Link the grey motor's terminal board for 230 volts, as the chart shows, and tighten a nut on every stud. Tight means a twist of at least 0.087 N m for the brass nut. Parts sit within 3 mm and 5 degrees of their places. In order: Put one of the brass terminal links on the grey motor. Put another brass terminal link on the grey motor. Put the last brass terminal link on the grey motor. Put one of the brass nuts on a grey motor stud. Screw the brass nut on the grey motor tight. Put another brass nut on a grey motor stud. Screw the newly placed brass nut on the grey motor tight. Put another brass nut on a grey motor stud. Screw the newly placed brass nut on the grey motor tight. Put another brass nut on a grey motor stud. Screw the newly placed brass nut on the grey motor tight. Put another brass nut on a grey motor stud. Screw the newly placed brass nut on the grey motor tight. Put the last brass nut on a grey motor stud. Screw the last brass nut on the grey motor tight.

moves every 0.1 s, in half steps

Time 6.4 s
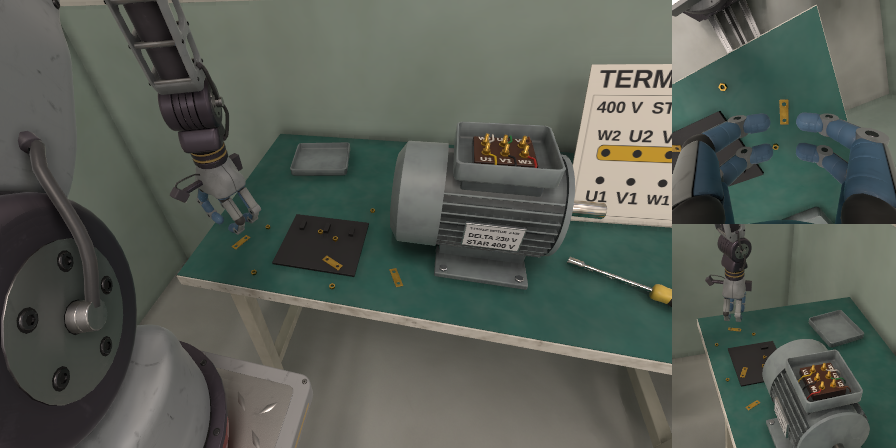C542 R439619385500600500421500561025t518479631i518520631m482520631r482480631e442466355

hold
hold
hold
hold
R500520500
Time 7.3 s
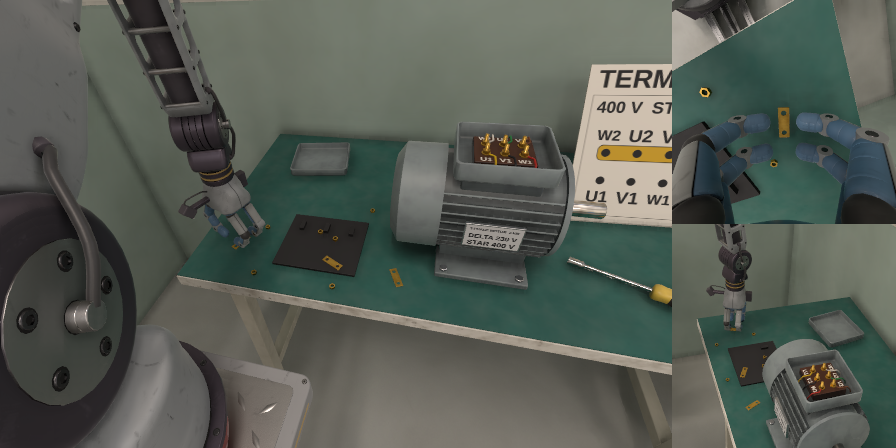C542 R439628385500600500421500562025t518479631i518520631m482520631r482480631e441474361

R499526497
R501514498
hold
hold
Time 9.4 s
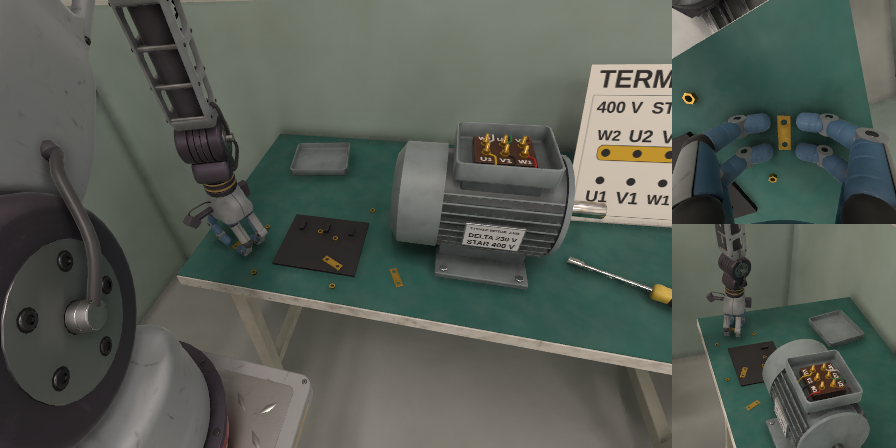C542 R439633385500600500421500562025t518479631i518520631m482520631r482480631e441478364

hold
hold
hold
R500502500
hold
R500504500
hold
R500502500
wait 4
Rt500501500
hold
hold
Rt500504500i500497500m500497500r500503500
Rt500505500i500495500m500495500r500505500
hold
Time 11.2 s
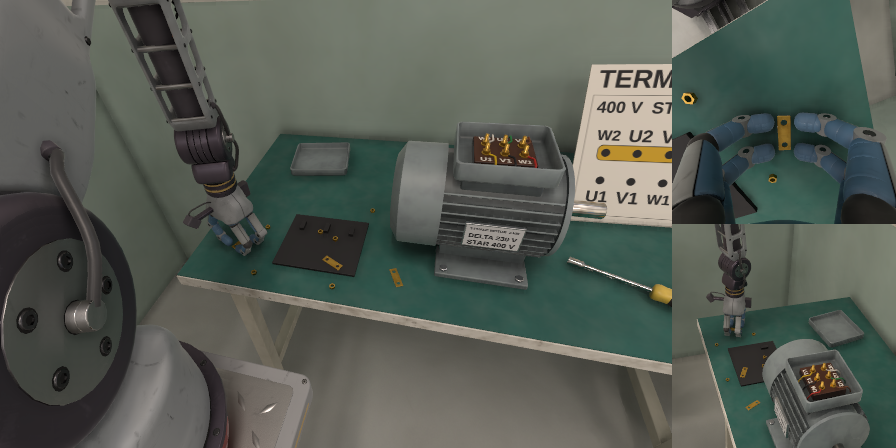C542 R439633385500600500421500562017t518484630i518517630m482517630r482483630e441479364

Rt500503500i500495500m500495500r500505500
Rt500502500i500495500m500495500r500505500
Rt500502500i500495500m500495500r500505500
Rt500503500i500495500m500495500r500505500
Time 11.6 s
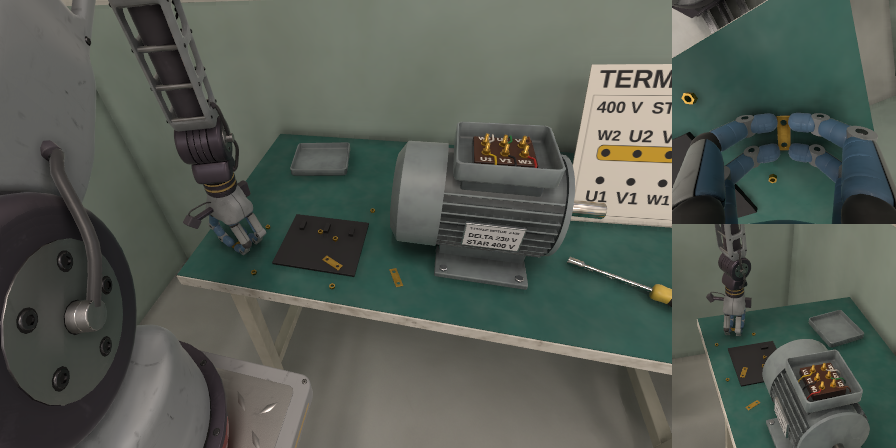C542 R439633385500600500421500562010t518487630i518512630m482512630r482488630e441479364

Rt500503500i500495500m500495500r500502500
Rt500501500i500501500m500501500r500499500
Rt500501499i500497498m500497498r500504498
Rt500503497i500494496m500495496r500506496
Rt500502498i500494497m500494497r500506497
hold
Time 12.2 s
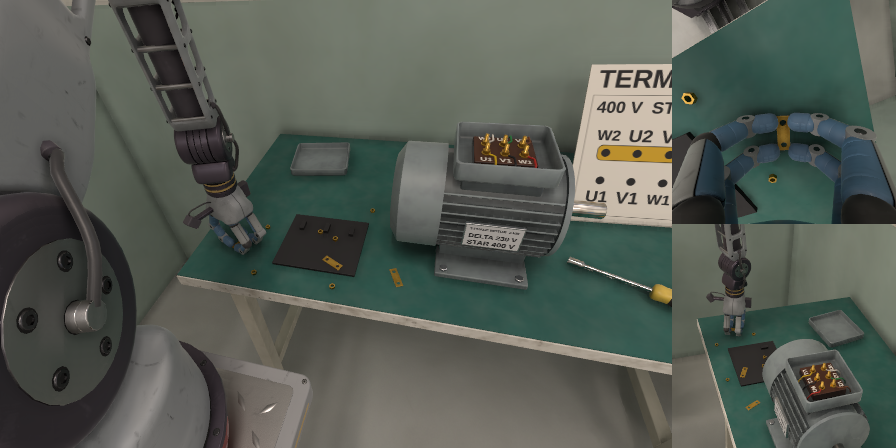C542 R439633385500600500421500562009t518487630i518512630m482512630r482487630e441479364

hold
R500494500
R498486499
R498482499
R498480499
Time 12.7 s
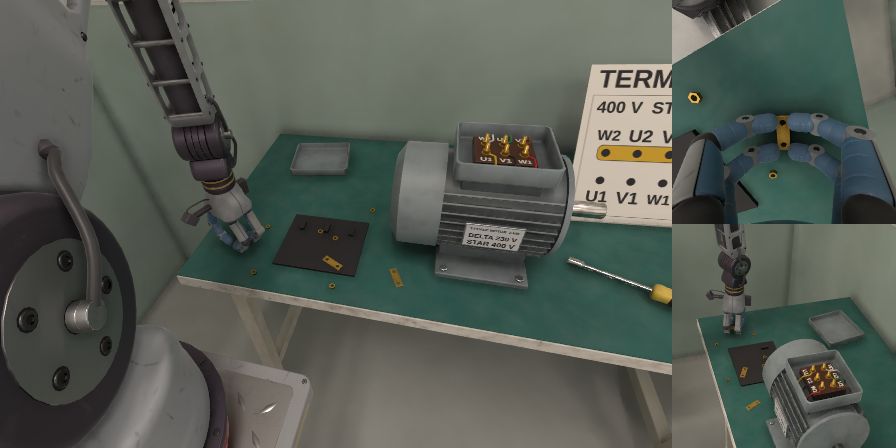C542 R439631385500600500421500562009t518487630i518511630m482512631r482487631e441476362

R501480498
R501482498
hold
hold
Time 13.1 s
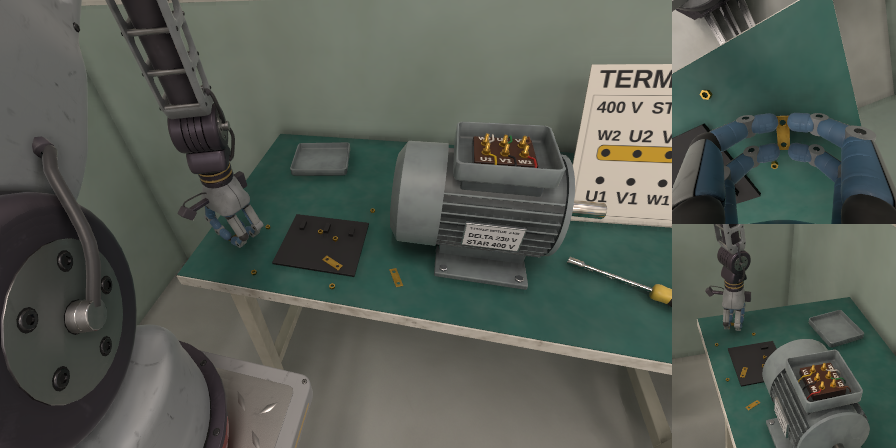C542 R439628385500600500421500562009t518487630i518511630m482512631r482487631e441473360

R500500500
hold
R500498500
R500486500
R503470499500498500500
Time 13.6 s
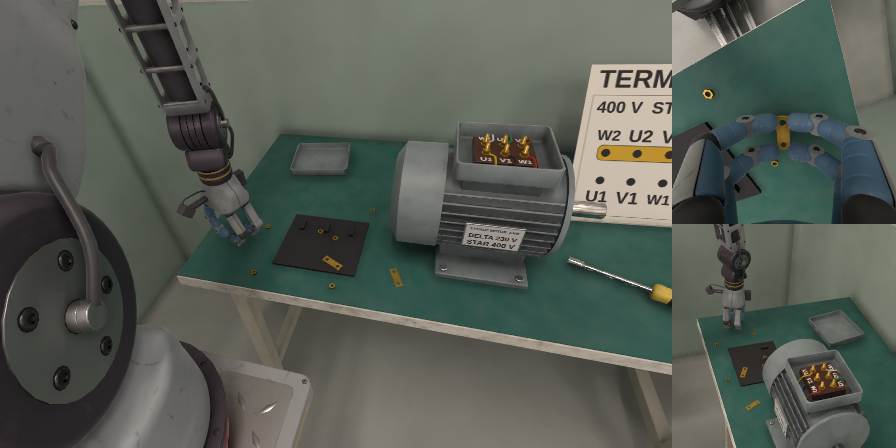C542 R439625384500600500421500562009t518487630i518511630m482512631r482487631e441472360

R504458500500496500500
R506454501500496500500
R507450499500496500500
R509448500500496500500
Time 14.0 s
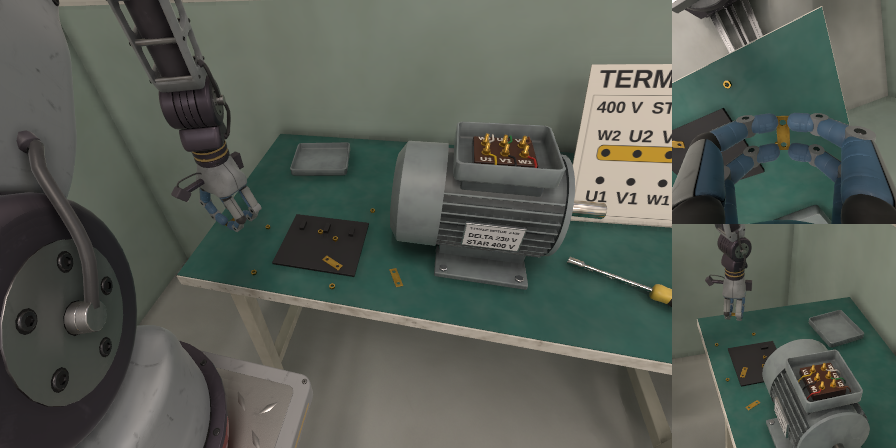C542 R440615384500600500419500559009t518487630i518511630m482512631r482487631e443464354

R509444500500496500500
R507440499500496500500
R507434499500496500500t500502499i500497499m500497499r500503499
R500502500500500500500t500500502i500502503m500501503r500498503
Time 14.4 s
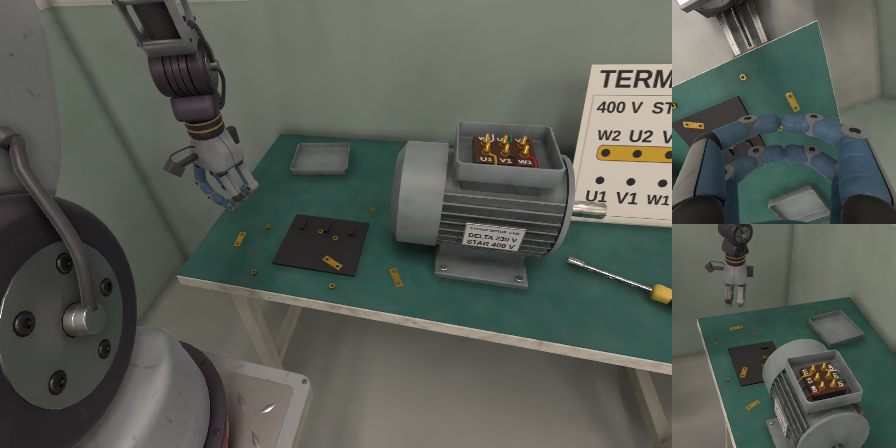C542 R442603385500600501418499557000t518490628i518506628m482507628r482493628e445455344

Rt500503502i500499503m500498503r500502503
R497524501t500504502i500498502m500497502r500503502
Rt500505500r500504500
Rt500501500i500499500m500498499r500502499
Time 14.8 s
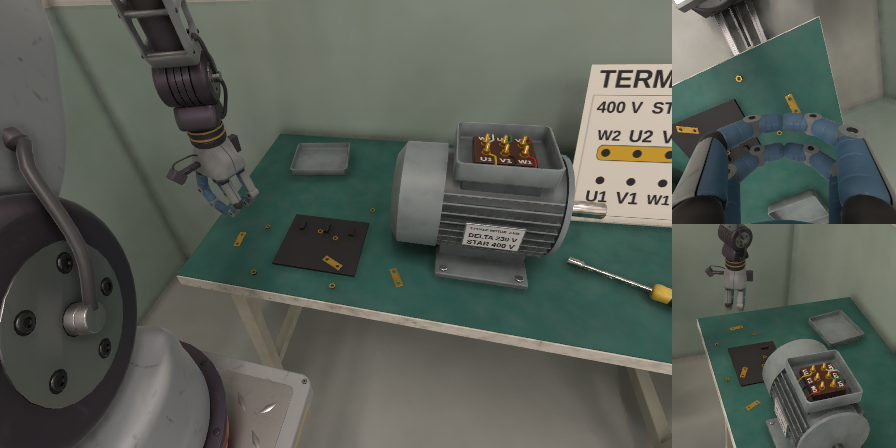C542 R441608384500600501418499558000t518493631i518506631m482506632r482493632e444458347

Rt500502498i500496497m500495497r500505497
R498506504500496500500t500500499i500498498m500498498r500502498
R497514505500492500500t500494500i500506499m500505499r500495499
R497522510500488500500t500489501i500513500m500512499r500488499
R498526512500486500500t500489501i500514501m500513500r500487500
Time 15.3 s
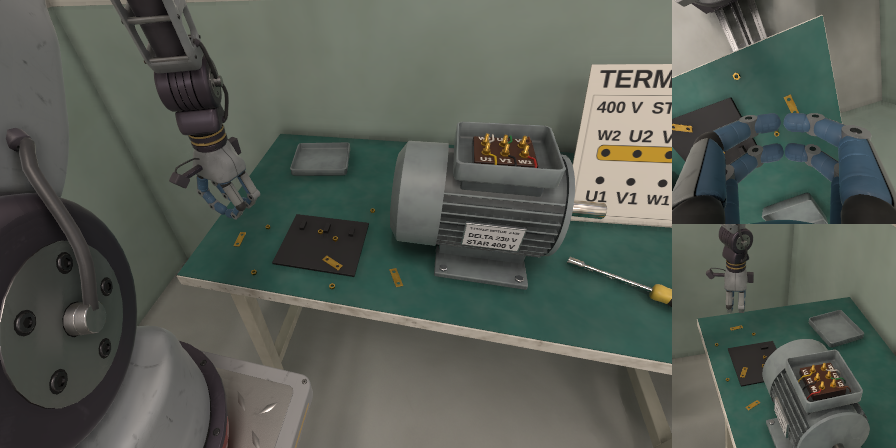C542 R441610386500600501415499553007t518487631i518510630m482510630r482489630e444460350

R495530513500482500500t500493500i500510501
R494532515500480500500t500497499
R493534517500480500500
R492534519500478500500
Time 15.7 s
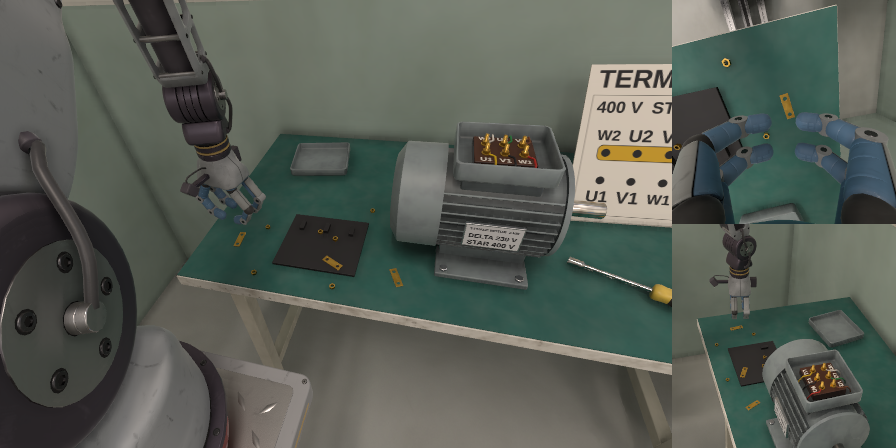C542 R440617389500600500409500541024t518480631i518520631m482520631r482480631e443466355

R493534517501478498500
R497536514501480498500
R500534509500482500500
R502532505500482500500
